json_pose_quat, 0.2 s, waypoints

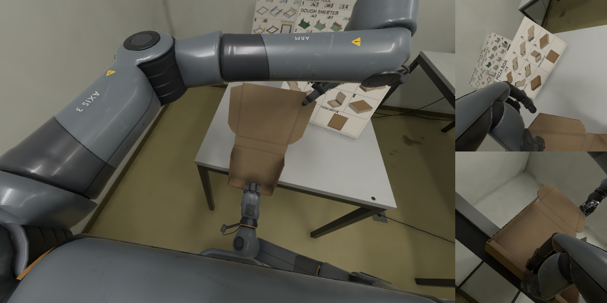R 432 -38 681, 87 -9 -49, 49 0 87, 4, tips 17 33 124, 24 54 125, 6 54 124, -13 52 120. L 543 -154 1064, 0 38 -92, -87 45 19, 26, tips 16 -18 124, 26 -75 125, 6 -44 75, -13 -40 67. Base. Camera 121 11 1362, 57 9 -82, 15 -99 0
{"right": {"position": [0.432, -0.038, 0.681], "rotation": [0.383, 0.626, 0.595, 0.329], "gripper": 0.004, "thumb": [0.017, 0.033, 0.124], "index": [0.024, 0.054, 0.125], "middle": [0.006, 0.054, 0.124], "ring": [-0.013, 0.052, 0.120]}, "left": {"position": [0.543, -0.154, 1.064], "rotation": [0.097, -0.498, 0.845, 0.169], "gripper": 0.026, "thumb": [0.016, -0.018, 0.124], "index": [0.026, -0.075, 0.125], "middle": [0.006, -0.044, 0.075], "ring": [-0.013, -0.040, 0.067]}, "base": [0.000, 0.000, 0.000]}

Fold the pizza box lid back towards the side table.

{"right": {"position": [0.435, -0.038, 0.680], "rotation": [0.381, 0.627, 0.596, 0.326], "gripper": 0.000, "thumb": [0.020, 0.062, 0.112], "index": [0.023, 0.039, 0.118], "middle": [0.006, 0.049, 0.122], "ring": [-0.013, 0.051, 0.120]}, "left": {"position": [0.541, -0.152, 1.053], "rotation": [0.097, -0.501, 0.842, 0.174], "thumb": [0.017, -0.017, 0.124], "index": [0.026, -0.075, 0.124], "ring": [-0.013, -0.040, 0.068]}}
